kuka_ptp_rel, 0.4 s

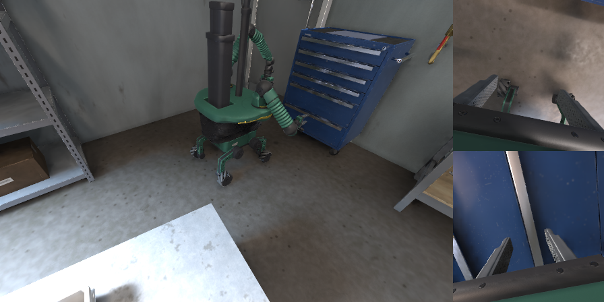R joints 76 130 57 90 -74 -44 38, 637 -265 341, 100 0 0, 0 0 -100, 60. L joints -14 25 1 115 0 40 15, 439 97 499, 0 0 -100, 0 -100 0, 110. Torso joints 210. Base. Camera -875 -965 1166, 50 59 -64, 78 -62 4

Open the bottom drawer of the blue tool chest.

R: PTP_REL {A1 -12.96, A2 0.29, A3 9.15, A4 -12.84, A5 0.66, A6 2.30, A7 5.18}
R: GRIP(55.3)
L: PTP_REL {A1 -0.01, A2 -0.05, A3 0.00, A4 0.05, A5 -0.01, A6 -0.02, A7 0.01}
